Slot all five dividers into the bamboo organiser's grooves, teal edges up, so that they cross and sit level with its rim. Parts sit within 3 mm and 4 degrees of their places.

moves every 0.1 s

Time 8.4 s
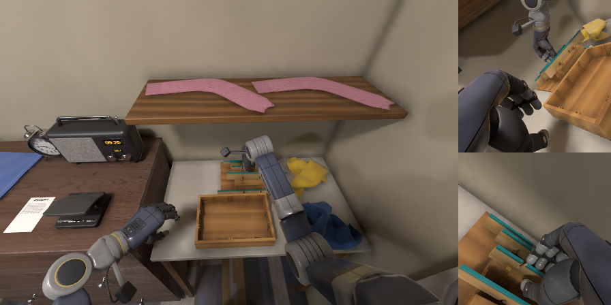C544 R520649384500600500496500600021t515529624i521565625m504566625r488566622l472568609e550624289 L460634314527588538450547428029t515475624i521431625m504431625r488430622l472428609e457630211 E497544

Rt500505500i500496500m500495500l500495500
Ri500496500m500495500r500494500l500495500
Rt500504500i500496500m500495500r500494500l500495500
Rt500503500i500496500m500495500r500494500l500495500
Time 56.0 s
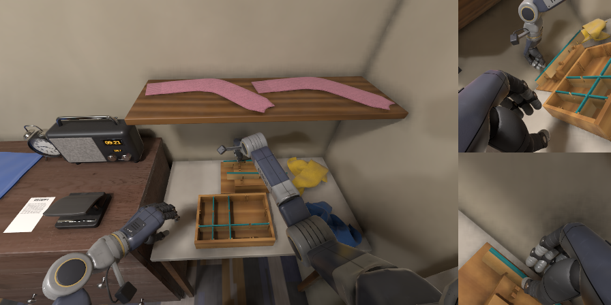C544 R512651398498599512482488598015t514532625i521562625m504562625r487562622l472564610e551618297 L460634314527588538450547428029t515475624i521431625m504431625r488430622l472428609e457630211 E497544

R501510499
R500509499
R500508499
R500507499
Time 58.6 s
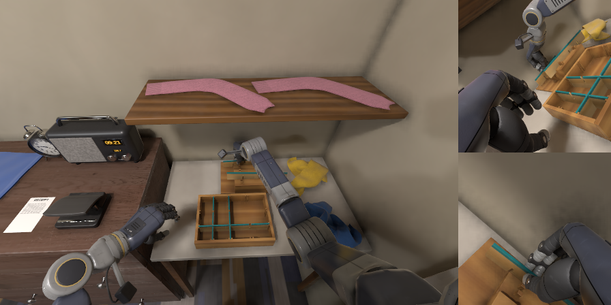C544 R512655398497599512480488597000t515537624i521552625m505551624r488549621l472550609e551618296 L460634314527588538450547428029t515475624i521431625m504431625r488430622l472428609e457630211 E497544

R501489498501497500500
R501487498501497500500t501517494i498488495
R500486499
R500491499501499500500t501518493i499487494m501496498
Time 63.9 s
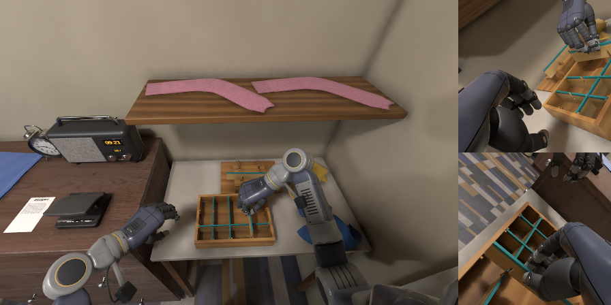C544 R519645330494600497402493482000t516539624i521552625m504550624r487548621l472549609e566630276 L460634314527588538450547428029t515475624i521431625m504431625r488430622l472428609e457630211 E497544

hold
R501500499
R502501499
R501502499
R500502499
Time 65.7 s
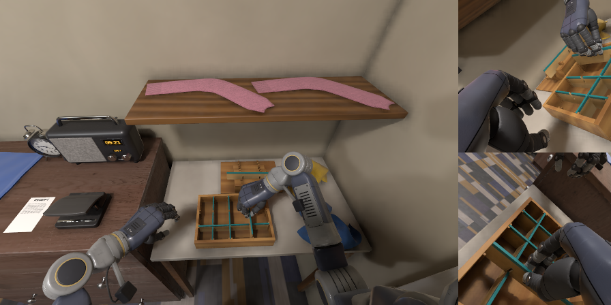C544 R519649330495600497402494483000t516538624i521551625m505550624r487548621l472549609e565631274 L460634314527588538450547428029t515475624i521431625m504431625r488430622l472428609e457630211 E497544

R501506499t498537479i497473484r501495498
R501507499
R500508499
R501509499
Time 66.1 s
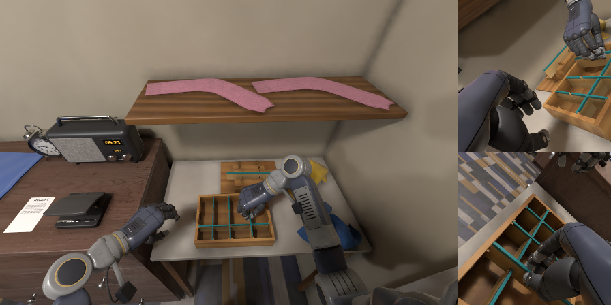C544 R519652330495600497402494483000t515538624i521551625m505550624r487548622l472549609e565631273 L460634314527588538450547428029t515475624i521431625m504431625r488430622l472428609e457630211 E497544

R501508499
R500507499
R500506499
R500504499
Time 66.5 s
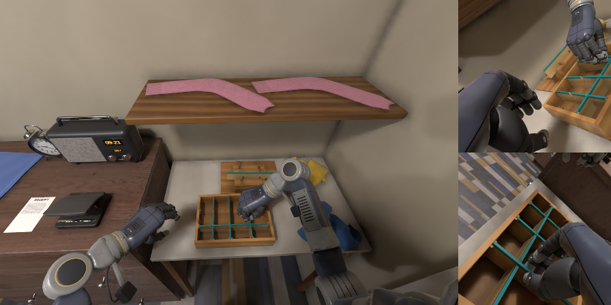C544 R520656330494600497402494483000t515538624i521551625m505550624r487548622l472549609e565632271 L460634314527588538450547428029t515475624i521431625m504431625r488430622l472428609e457630211 E497544

R500502500t499536480r502494497
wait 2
Rt499528487i498479489m500493497r501496498
Rt499510497i499493497m500498499r500499499
Rt500499500i500501500m500501500r500501500l500501500
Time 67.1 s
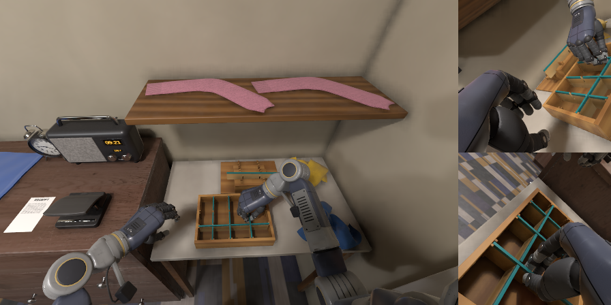C544 R520656331494600497402494483000t516537624i521552625m505551625r488549622l472549609e565632271 L460634314527588538450547428029t515475624i521431625m504431625r488430622l472428609e457630211 E497544

R501499500t500498500i500502500m500502500r500502500l500503500
Rt500497500i500503500m500503500r500503500l500504500
Rt499497500i500503500m500504500r500504500l500505500
Rt499496500i500507500m500508500r500508500l500509500
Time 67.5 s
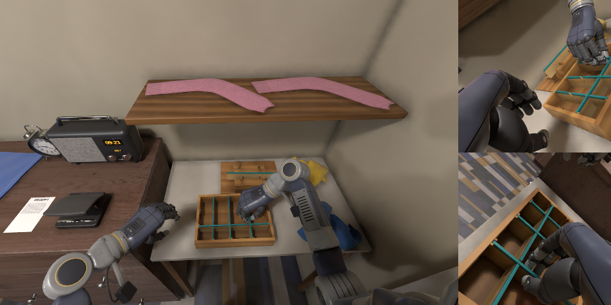C544 R520656331495600497402494483007t515534624i521556625m505555625r488553622l472554609e565632271 L460634314527588538450547428029t515475624i521431625m504431625r488430622l472428609e457630211 E497544

Rt500498500r500509500
Rt500499500i500504500r500508500l500508500
hold
hold
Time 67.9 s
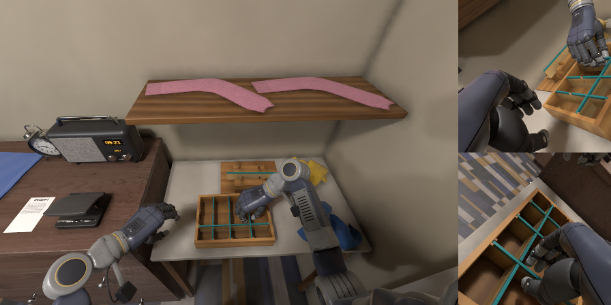C544 R520656331495600497402494483014t515532624i521561625m505561625r488562622l472563609e565632272 L460634314527588538450547428029t515475624i521431625m504431625r488430622l472428609e457630211 E497544

hold
R500494498m499501501
R500489498
R499485500500501500500
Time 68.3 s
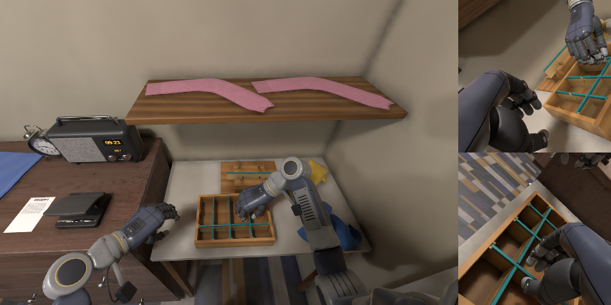C544 R520653330495600497402494483015t515532624i521561625m504562626r488562622l472564609e565632272 L460634314527588538450547428029t515475624i521431625m504431625r488430622l472428609e457630211 E497544

R499483501500503500500
R499484502500504500500
R500487504500506500500
R501489506500509501500
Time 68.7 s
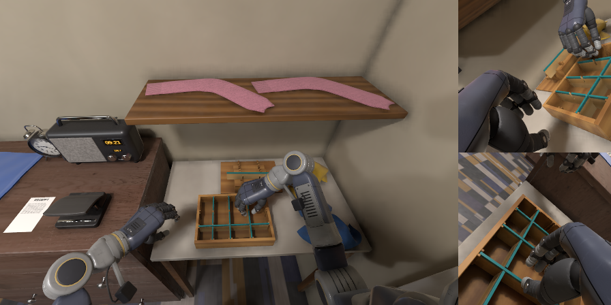C544 R519647332494600498401494491015t515532624i521561625m504562626r488562622l472564609e565631274 L460634314527588538450547428029t515475624i521431625m504431625r488430622l472428609e457630211 E497544

R500490508500512501500
R500491510500514501500
R500492511501516501500
R501493512501517501500
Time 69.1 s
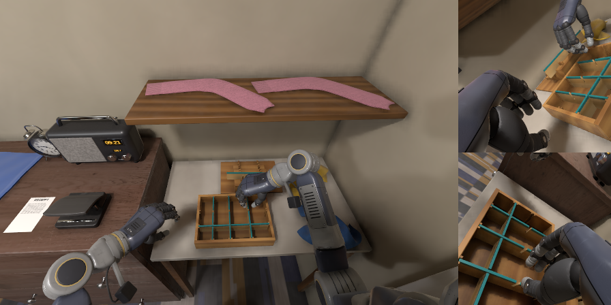C544 R519643337492600500401492513015t515532624i521561625m504562626r488562622l472564609e565631273 L460634314527588538450547428029t515475624i521431625m504431625r488430622l472428609e457630211 E497544

R501493513501518501500
R501494513500518500500
R501495513501517500500
R501496513501516501500
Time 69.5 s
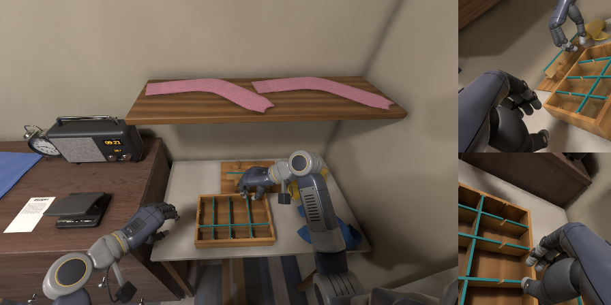C544 R520641344492600502408492539015t515532624i521561625m504562626r488562622l472564609e564632272 L460634314527588538450547428029t515475624i521431625m504431625r488430622l472428609e457630211 E497544

R501496513501516501500
R501497513501516501500
R500498512501515501500
R500498511501515500500
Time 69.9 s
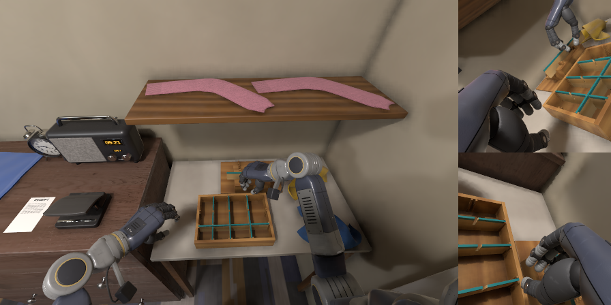C544 R520640350491599505420490560015t515532624i521561625m504562626r488562622l472564609e562632271 L460634314527588538450547428029t515475624i521431625m504431625r488430622l472428609e457630211 E497544

R500497512501515500500
R501498513502515501500
R501499513502515501500
R501499512501515500500
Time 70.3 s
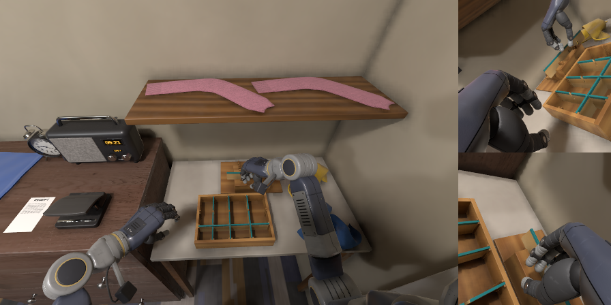C544 R520639356492599509436488576015t515532624i521561625m504562626r488562622l472564609e561632271 L460634314527588538450547428029t515475624i521431625m504431625r488430622l472428609e457630211 E497544

R501498513501515500500
R501498514501515500500
R501498513500515500500
R500499513500515500500
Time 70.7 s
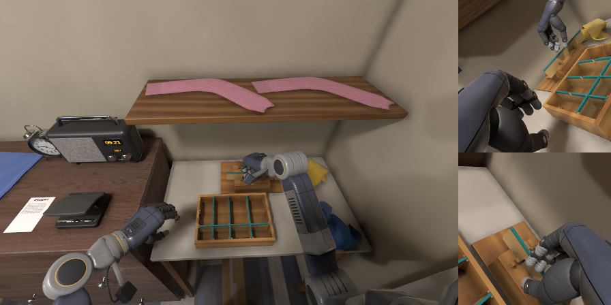C544 R521639362494599510456488589015t515532624i521561625m504562626r488562622l472564609e560632273 L460634314527588538450547428029t515475624i521431625m504431625r488430622l472428609e457630211 E497544

R501499513501515500500
R500500514501514500500
R500501514500515500500
R501502515500515500500e498495512
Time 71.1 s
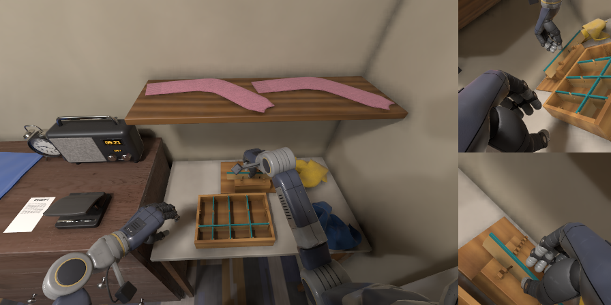C544 R521639369496599511477488597015t515532624i521561625m504562626r488562622l472564609e558631276 L460634314527588538450547428029t515475624i521431625m504431625r488430622l472428609e457630211 E497544

R500502515500514499500
R501501509501509499500
hold
hold
